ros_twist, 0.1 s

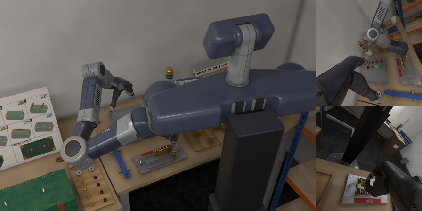R 339 98 899, 0 0 -100, -99 14 0, 3, tips 15 35 124, 16 60 125, 6 45 62, -10 43 56, -22 42 51. L 404 302 1105, -1 0 -100, -63 78 0, 96, tips 15 12 123, 21 -106 124, 4 -106 125, -13 -107 122, -28 -104 102. Base. Camera -804 438 2147, 73 -17 -66, -23 -97 0

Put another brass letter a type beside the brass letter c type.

right_twist: {linear: {x: -0.069, y: 0.073, z: -0.076}, angular: {x: 0.00, y: 0.02, z: 0.93}}
right_gripper: {position: 0.000}
right_thumb: {thumb_x: 0.000, thumb_y: 0.000, thumb_z: 0.000}
right_index: {index_x: 0.000, index_y: 0.000, index_z: 0.000}
right_middle: {middle_x: 0.000, middle_y: 0.000, middle_z: 0.000}
right_ring: {ring_x: 0.000, ring_y: 0.000, ring_z: 0.000}
right_little: {little_x: 0.000, little_y: 0.000, little_z: 0.000}
left_twist: {linear: {x: -0.001, y: 0.004, z: -0.001}, angular: {x: 0.00, y: 0.00, z: 0.00}}
left_gripper: {position: 0.096}
left_thumb: {thumb_x: 0.000, thumb_y: 0.000, thumb_z: 0.000}
left_index: {index_x: 0.000, index_y: 0.000, index_z: 0.000}
left_middle: {middle_x: 0.000, middle_y: 0.000, middle_z: 0.000}
left_ring: {ring_x: 0.000, ring_y: 0.000, ring_z: 0.000}
left_little: {little_x: 0.000, little_y: 0.000, little_z: 0.000}
cmd_vel: {linear: {x: 0.000, y: 0.000}, angular: {z: 0.00}}
